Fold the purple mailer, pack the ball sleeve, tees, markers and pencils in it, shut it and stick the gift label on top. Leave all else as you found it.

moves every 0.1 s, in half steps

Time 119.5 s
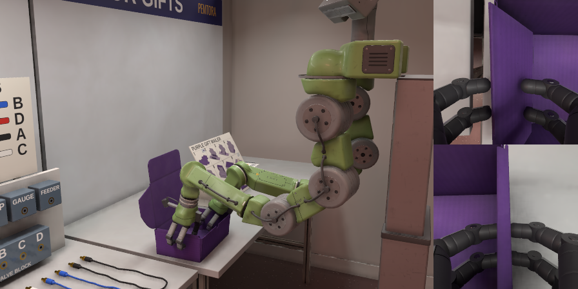C511 R488656626452585521539500592004t518490629i518510630m482510630r482489628e593611595 L469649571479596516542494590031t519523631i518477630m482477630r482530630e543604518

L488530497494494540500t500504500i500499500m500505500
L490522497508498536500m500505500
L493520496514500531500i500498500m500505500
L495518494513500527500t500495498i500507498m500505498r500492498
L497516495509500517500t500490496i500514494m500510494r500485495
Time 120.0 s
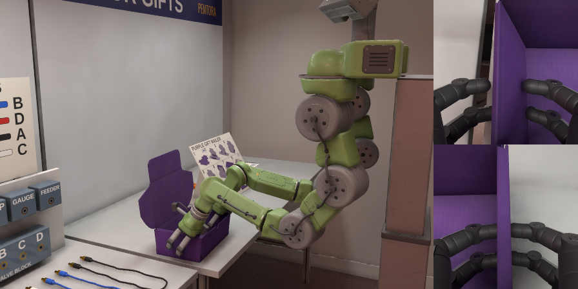C511 R488656626452585521540500592004t518490629i518510630m482510630r482489628e593611595 L466654571454586520541500591034t519526630i518476630m482483630r482532631e554610511

L499514496t500487495i500518492m500513492r500480492
L499514498
L501514498t500494498i500508497m500511495r500487495
L502514499r500491497
hold
